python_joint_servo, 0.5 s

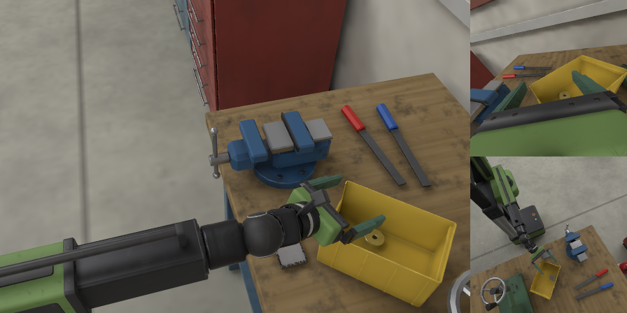R joints 89 170 40 -27 -44, 142 -915 1045, 31 -88 -35, -94 -33 0, 110. Torso joints 635. Camera -307 -556 1776, 64 -16 -75, -25 -97 -1
arm.servo_j([1.554, 0.170, 0.706, -0.480, -0.762])
arm.gripper.move(0.110)
torso.move(0.635)

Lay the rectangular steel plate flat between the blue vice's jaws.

arm.servo_j([1.404, 0.060, -0.224, -0.528, 0.261])
